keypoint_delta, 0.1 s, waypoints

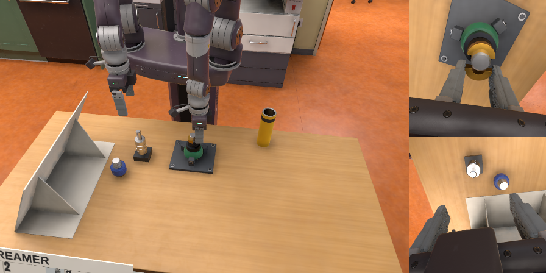R -256 610 757, 0 100 0, -3 0 -100, 94. L -17 772 762, 0 100 0, -6 0 100, 37. Base. Camera 893, 0 71 70, 100 -1 0

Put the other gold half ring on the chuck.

R501500500499500500499500500 L500502501501500490500499510 B501500500
